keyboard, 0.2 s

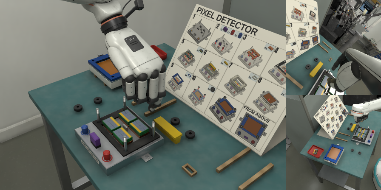R -4 476 628, -1 100 0, 67 0 -74, 18, tips 21 39 176, 21 94 178, 9 62 106, -14 57 94, -30 55 85. Base. Camera 611, -1 59 81, 100 2 0

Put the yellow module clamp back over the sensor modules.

> d4 r1 w1 q9 x1
